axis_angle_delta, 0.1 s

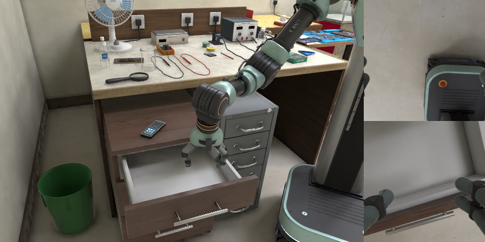R 483 -463 146, -20 -10 -98, -50 86 2, 71, tips 0 -45 145, 12 43 146, -12 44 146. L 432 237 172, 0 0 -100, 0 -100 0, 126, tips 0 75 145, 12 -74 147, -12 -74 147. Camera 1111 -244 660, -79 -37 -49, -43 90 2

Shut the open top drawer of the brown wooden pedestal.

right position: 3.7 4.6 -0.5; rotation: 0.12 -0.27 0.96 7.8; gripper: 7.2; index: 0.0 0.0 0.0; middle: 0.0 0.0 0.0
left position: 0.0 0.0 0.0; rotation: -0.81 -0.59 0.03 0.1
